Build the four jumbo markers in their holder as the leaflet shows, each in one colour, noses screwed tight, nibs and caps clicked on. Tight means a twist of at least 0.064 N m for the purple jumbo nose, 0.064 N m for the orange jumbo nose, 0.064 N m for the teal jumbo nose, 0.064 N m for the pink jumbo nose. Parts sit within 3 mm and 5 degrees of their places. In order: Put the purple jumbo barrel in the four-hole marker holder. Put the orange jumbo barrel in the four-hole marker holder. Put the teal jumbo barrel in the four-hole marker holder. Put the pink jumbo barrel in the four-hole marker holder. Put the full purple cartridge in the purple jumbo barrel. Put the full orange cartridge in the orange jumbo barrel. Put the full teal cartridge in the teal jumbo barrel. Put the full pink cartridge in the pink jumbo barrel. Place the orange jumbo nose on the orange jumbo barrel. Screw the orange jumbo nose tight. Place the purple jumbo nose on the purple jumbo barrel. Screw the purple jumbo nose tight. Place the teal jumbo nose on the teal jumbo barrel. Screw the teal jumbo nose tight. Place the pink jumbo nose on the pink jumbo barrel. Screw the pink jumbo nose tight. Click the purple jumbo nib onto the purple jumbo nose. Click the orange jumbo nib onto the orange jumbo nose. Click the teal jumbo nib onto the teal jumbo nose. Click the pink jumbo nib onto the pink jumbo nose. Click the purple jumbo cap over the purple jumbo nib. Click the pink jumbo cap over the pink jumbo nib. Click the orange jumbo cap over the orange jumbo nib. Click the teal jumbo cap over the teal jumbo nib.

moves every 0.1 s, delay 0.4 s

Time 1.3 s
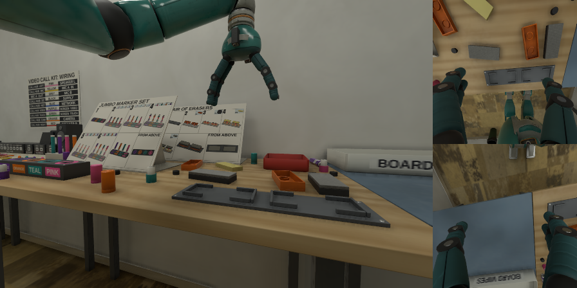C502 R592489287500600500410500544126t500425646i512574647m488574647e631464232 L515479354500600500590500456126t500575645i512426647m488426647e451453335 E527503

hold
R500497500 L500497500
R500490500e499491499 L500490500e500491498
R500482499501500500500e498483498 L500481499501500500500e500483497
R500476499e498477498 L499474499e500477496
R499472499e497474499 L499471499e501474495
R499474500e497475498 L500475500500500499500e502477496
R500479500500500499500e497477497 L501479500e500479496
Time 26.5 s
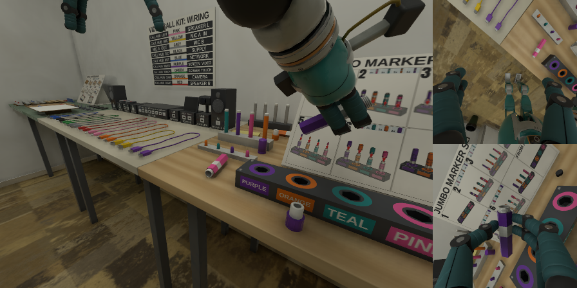C519 R550512321572549550508564424019t500482645i512518646m488517646e562431291 L457477342500600500600500501126t500575645i512426647m488426647e413448290 E500520

R481505506494493484500e459507493
R481505507494494484500e466513495
R483508508493495484500e471519497
R483507508494495483500e473520496
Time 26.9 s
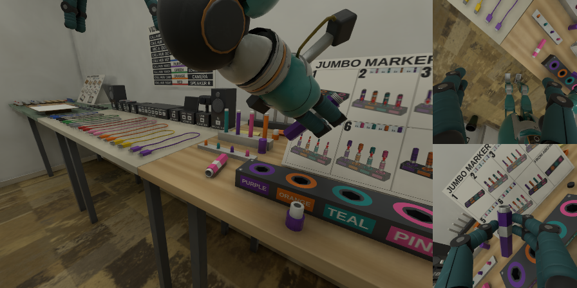C519 R542513324576537554531553421019t500482645i512518646m488517646e547435292 L457476342500600500600500501126t500575645i512426647m488426647e413448290 E500520

R482507506494496483500
R481508506493496483500
R483510507493497484500
R486511506494498485500
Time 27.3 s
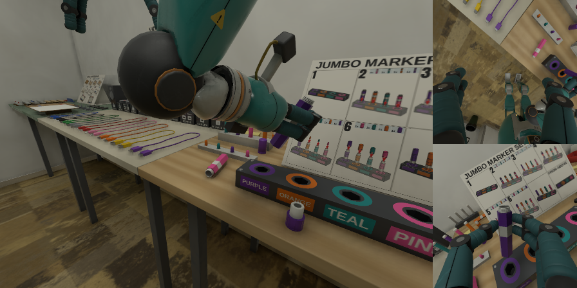C519 R534515327578523558549535420019t500482645i512518646m488517646e532441290 L457476342500600500600500501126t500575645i512426647m488426647e413448290 E500520

R490513504495498487500
R494512502497498492500
R498511501499499496500
R500509501
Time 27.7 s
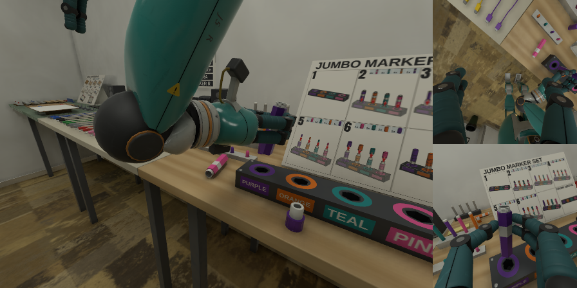C519 R527519330579508561559513421019t500482645i512518646m488517646e521452287 L457477342500600500600500501126t500575645i512426647m488426647e413448290 E500520

R499506500
R499503500
hold
hold
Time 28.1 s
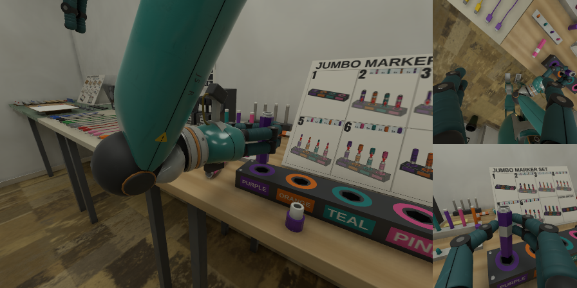C519 R524524332579500562562500421019t500482645i512518646m488517646e516460286 L457477342500600500600500501126t500575645i512426647m488426647e413448290 E500520

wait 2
R500501499500499500500i500494498
R501503499500496499500
R501505499500495499500
R501504500
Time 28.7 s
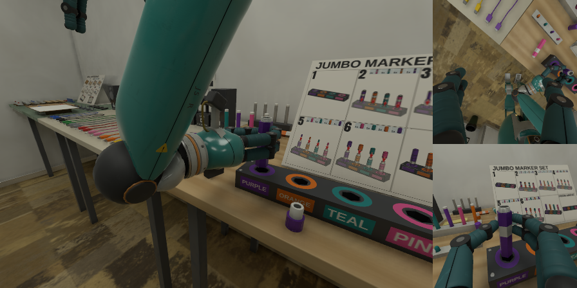C519 R523525332579500562562500421019t500482645i512518646m488517646e516462286 L457477342500600500600500501126t500575645i512426647m488426647e413448290 E500520

R501504500
R501504500
R500505500
R500505501
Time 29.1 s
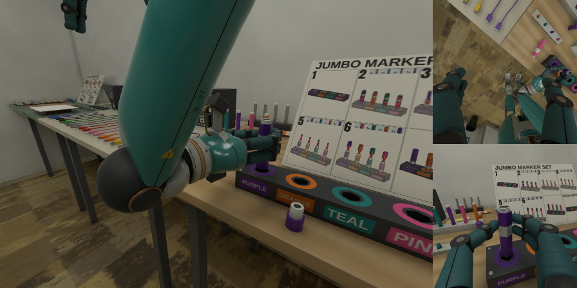C519 R524527331576499565565500424019t500482645i512517646m488517646e516462286 L457477342500600500600500501126t500575645i512426647m488426647e413448290 E500520

R500504500
hold
hold
hold
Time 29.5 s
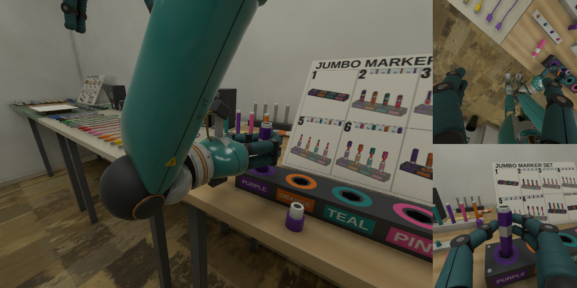C519 R524528331575499566566500425019t500482645i512517646m488517646e516464286 L457477342500600500600500501126t500575645i512426647m488426647e413448290 E500520

R500505500
R500511500
R500514499
R500513499
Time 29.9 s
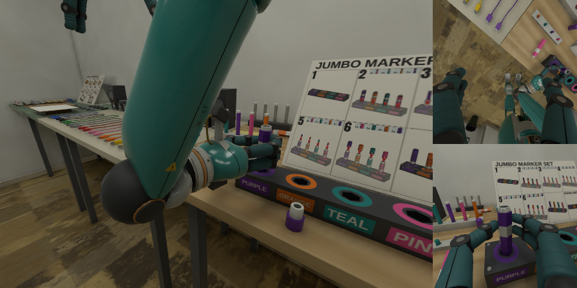C519 R524529331575499566566500425019t500482645i512517646m488517646e516465286 L457477342500600500600500501126t500575645i512426647m488426647e413448290 E500520

R501509500
R501506500
R500503500
hold
